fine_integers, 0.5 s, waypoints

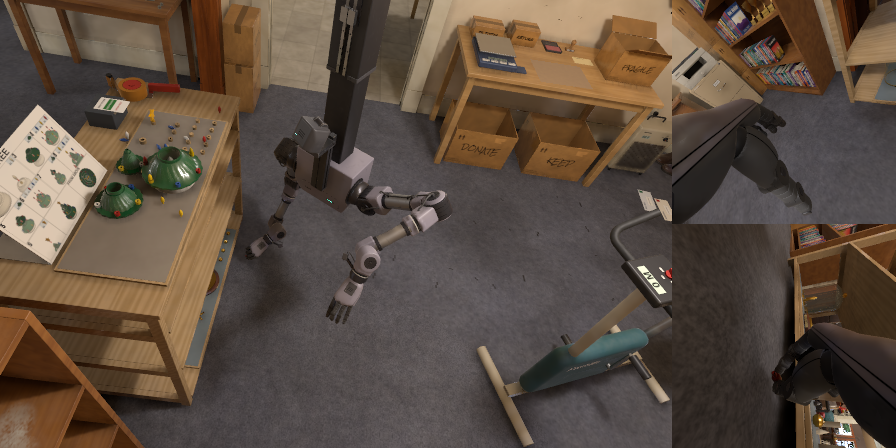R 214 -318 41, 30 -61 -73, 95 26 18, 1, tips 14 35 124, 21 58 126, 5 44 68, -12 41 60, -27 38 55. L 488 386 677, 0 0 -100, -100 0 0, 96, tips 15 12 123, 26 -105 124, 5 -106 125, -16 -106 122, -40 -102 103. Base. Camera 1252 669 2083, -58 -28 -76, -57 81 14
21372,-31769,4137,15406,18763,-3909,55,1443,3508,12446,2134,5754,12619,500,4372,6758,-1151,4100,6017,-2728,3828,5462,48846,38612,67741,-22196,22212,-8,9600,1501,1197,12309,2592,-10542,12444,500,-10619,12530,-1612,-10632,12169,-3972,-10202,10319,0,0,0

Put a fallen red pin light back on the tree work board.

18718,-27537,3258,15401,18771,-3906,0,1443,4008,12346,2125,5245,12467,500,4373,6747,-1139,4109,6019,-2705,3835,5454,48835,38621,67738,-22195,22212,-6,9600,1501,1197,12309,2592,-10542,12444,500,-10619,12530,-1612,-10632,12169,-3972,-10202,10318,-1,2,0
